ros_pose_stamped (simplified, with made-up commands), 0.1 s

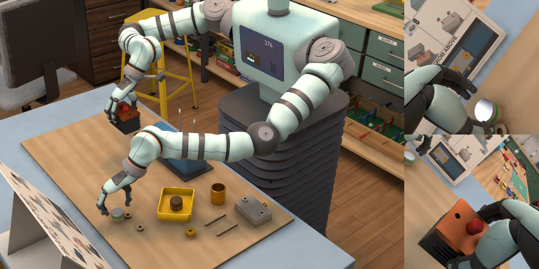R 521 -143 966, 0 0 -100, 100 -1 0, 52, tips 13 6 105, 19 70 105, 4 71 105. L 688 75 856, 0 0 -100, -98 18 0, 47, tips 13 -9 104, 18 -69 105, 3 -69 105. Base. Camera 1161 1010 1767, -53 -65 -55, -78 63 1
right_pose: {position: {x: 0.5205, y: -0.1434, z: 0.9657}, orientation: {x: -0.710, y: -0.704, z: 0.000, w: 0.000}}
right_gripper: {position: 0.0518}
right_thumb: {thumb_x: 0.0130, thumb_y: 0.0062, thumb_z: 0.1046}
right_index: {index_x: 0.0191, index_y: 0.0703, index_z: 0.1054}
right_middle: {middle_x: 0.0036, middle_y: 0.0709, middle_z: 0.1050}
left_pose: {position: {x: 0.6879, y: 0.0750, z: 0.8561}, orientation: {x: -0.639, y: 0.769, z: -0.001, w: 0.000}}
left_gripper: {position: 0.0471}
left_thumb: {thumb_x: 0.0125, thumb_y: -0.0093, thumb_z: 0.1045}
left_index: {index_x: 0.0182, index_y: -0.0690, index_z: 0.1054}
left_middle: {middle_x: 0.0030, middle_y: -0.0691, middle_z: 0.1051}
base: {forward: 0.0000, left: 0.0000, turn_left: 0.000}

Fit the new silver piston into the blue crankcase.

right_pose: {position: {x: 0.5204, y: -0.1433, z: 0.9675}, orientation: {x: -0.710, y: -0.704, z: 0.000, w: -0.001}}
right_gripper: {position: 0.0368}
right_thumb: {thumb_x: 0.0160, thumb_y: 0.0454, thumb_z: 0.0945}
right_index: {index_x: 0.0182, index_y: 0.0456, index_z: 0.1004}
right_middle: {middle_x: 0.0034, middle_y: 0.0570, middle_z: 0.1019}
left_pose: {position: {x: 0.6876, y: 0.0754, z: 0.8412}, orientation: {x: -0.639, y: 0.769, z: -0.002, w: 0.000}}
left_gripper: {position: 0.0349}
left_thumb: {thumb_x: 0.0125, thumb_y: -0.0183, thumb_z: 0.1045}
left_index: {index_x: 0.0182, index_y: -0.0609, index_z: 0.1054}
left_middle: {middle_x: 0.0030, middle_y: -0.0611, middle_z: 0.1051}
base: {forward: 0.0000, left: -0.0001, turn_left: 0.000}
